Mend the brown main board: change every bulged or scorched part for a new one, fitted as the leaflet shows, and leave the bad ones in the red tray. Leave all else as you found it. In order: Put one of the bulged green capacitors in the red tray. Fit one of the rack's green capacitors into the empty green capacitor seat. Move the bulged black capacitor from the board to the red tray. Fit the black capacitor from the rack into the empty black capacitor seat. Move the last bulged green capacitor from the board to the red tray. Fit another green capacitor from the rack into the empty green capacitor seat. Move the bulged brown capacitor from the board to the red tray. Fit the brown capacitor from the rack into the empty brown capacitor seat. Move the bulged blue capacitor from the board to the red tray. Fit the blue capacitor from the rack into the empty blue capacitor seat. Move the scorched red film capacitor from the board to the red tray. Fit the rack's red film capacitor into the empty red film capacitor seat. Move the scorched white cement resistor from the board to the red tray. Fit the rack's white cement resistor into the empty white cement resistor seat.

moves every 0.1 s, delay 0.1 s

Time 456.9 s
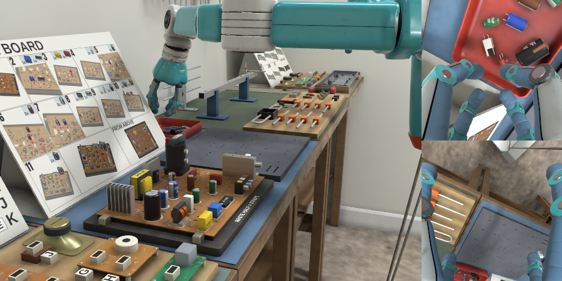C516 R585523524500600500436500423126t500427623i572500623m500572623r428500623e615489586 L470560526475595519568504573026t500520623i520500623m500480623r479500623e514507453

L534498460499499495500
L534498460499499495500
L534499460499499495500e506489458
L534499460498499495500e509488461
L534498461498499495500e511489463
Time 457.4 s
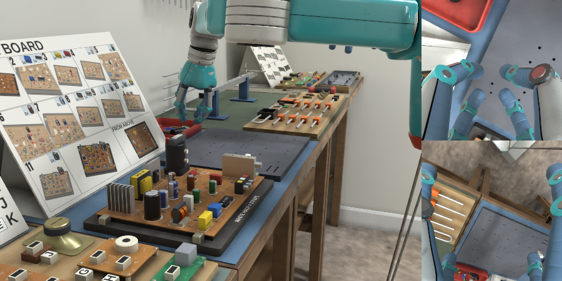C516 R585523524500600500436500423126t500427623i572500623m500572623r428500623e615489586 L489559505482597516567500574027t500520623i520500623m500480623r480500623e516503428

L534498461499499496500e514487463
L534499461499499496500e516489464
L534498461498499495500e518489465
L532499462498499495500e520487467
L531500464499499496500e522486470
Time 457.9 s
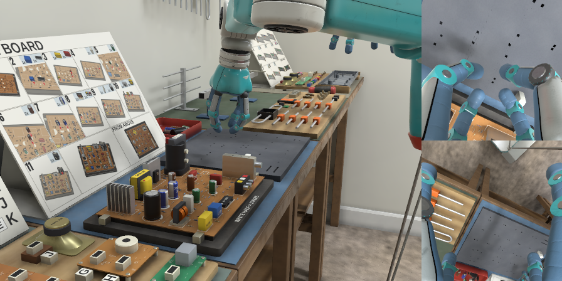C516 R585523524500600500436500423126t500427623i572500623m500572623r428500623e615489586 L507559483489599513566497575027t500520623i520500623m500480623r480500623e524496407

L526505471499500496500e518489478
L516512482
L507512492
hold
hold
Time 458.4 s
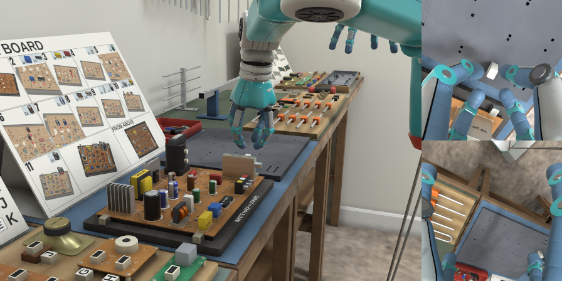C516 R585523524500600500436500423126t500427623i572500623m500572623r428500623e615489586 L517564472494599512565495576027t500520623i520500623m500480623r480500623e531492397

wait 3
L500498500
hold
L500499500
hold
hold
L500505499
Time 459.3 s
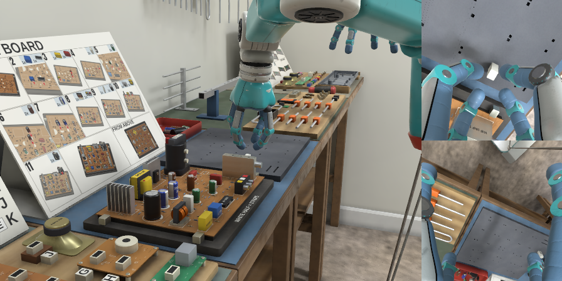C516 R585523524500600500436500423126t500427623i572500623m500572623r428500623e615489586 L517564473494599512565495576027t500520623i520500623m500480623r480500623e531492397

L500512499
L499515499
L500513500
L501507500
hold
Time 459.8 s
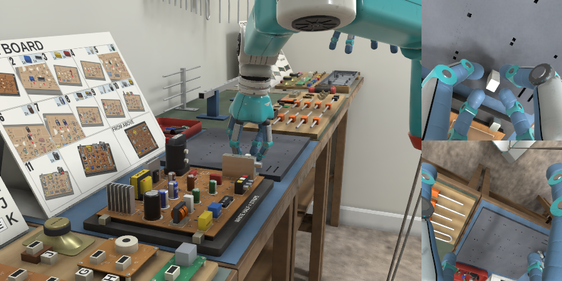C516 R585523524500600500436500423126t500427623i572500623m500572623r428500623e615489586 L516571473494599512565495576027t500520623i520500623m500480623r480500623e530495398

hold
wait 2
Lt500496500i496500500m500504500r505500500
Li495500500
Lt500495500i495500500m500505500r506500500
Lt500495500i494500500m500505500r506500500
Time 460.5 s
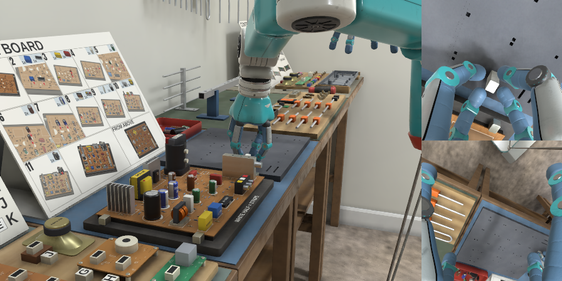C516 R585523524500600500436500423126t500427623i572500623m500572623r428500623e615489586 L516571473494599512565495576020t500517623i517500623m500483623r484500624e530495398

Lt500495500i494500500m500505500r506500500
Lt500495500i494500500m500505500r506500500
Lt500495500i494500499m500505500r506500499
Lt500501500i494500500m500500499r502500499
Lt500496498i494500497m500506497r507500496
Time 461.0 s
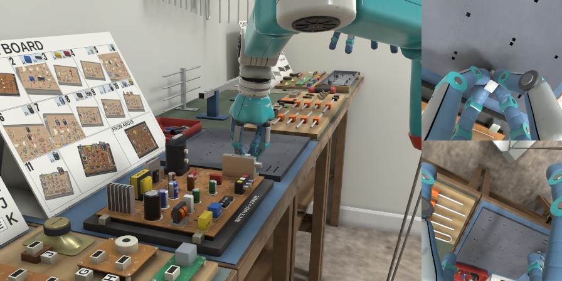C516 R585523524500600500436500423126t500427623i572500623m500572623r428500623e615489586 L516571473494599512565495576011t500511624i511500624m500487624r489500624e530495398

Lt500491494i487500492m500514492r515500491
Lt500487493i483500489m500518490r519500489
Lt500490494i486500491m500514492r516500491
L500497500t500491495i487500492
L500493500
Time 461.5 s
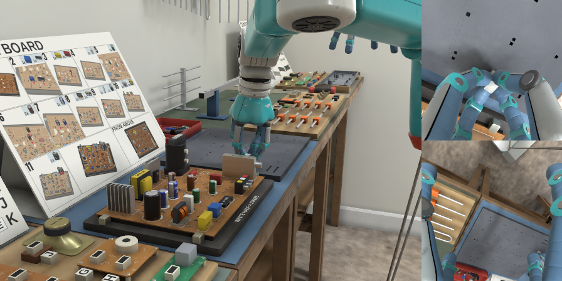C516 R585523524500600500436500423126t500427623i572500623m500572623r428500623e615489586 L516571472494599512565495576008t500510623i509500623m500489623r491500623e530495398

L500488500
L500484499
L501484499
L501489500
hold
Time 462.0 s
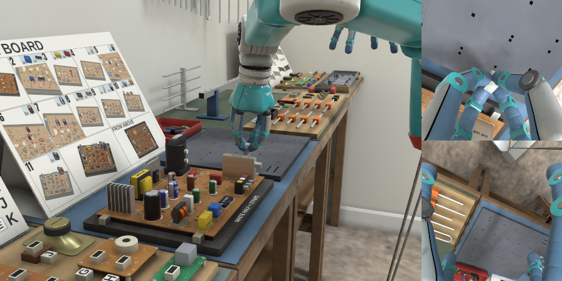C516 R585523524500600500436500423126t500427623i572500623m500572623r428500623e615489586 L516565472493599512565495576008t500510623i509500623m500489623r491500623e531493397

L500498500
hold
L499497499500499500500
L494493495499498500500
L487488489499497499500
L477487482498495499500
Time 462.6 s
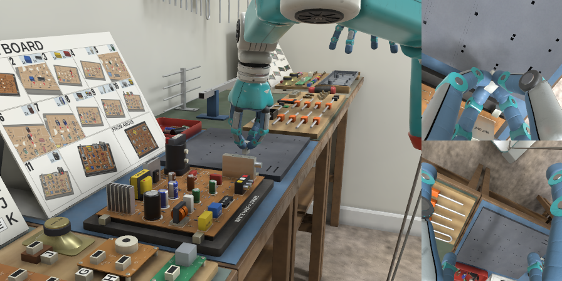C516 R585523524500600500436500423126t500427623i572500623m500572623r428500623e615489586 L515564472493599511564495577008t500510623i509500623m500489623r491500623e531492397

L468489476497494499500
L465492474497493499500
L467496475497493499500
L477503482498495499500
L487510489499497499500
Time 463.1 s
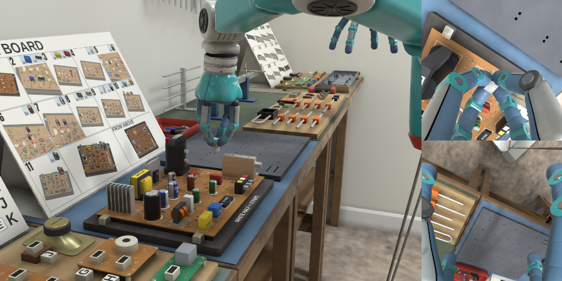C516 R585523524500600500436500423126t500427623i572500623m500572623r428500623e615489586 L499560460495600506555498584008t500510623i509500623m500489623r491500623e534490394

L495513495499498500500
L500512499
L502506500
L501501500
hold
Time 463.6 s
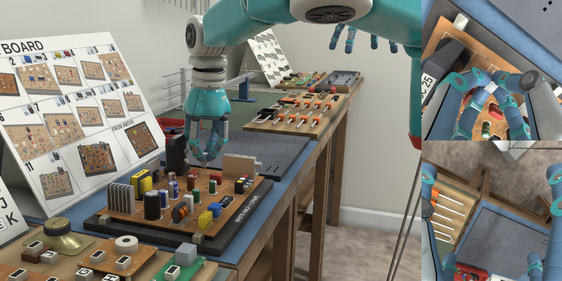C516 R585523524500600500436500423126t500427623i572500623m500572623r428500623e615489586 L495566457496600505552498585008t500510623i509500623m500489623r491500623e533492394

hold
L500500499
L500501499i486500491m499514492
L501501499501500500500
L501501499
L501501499
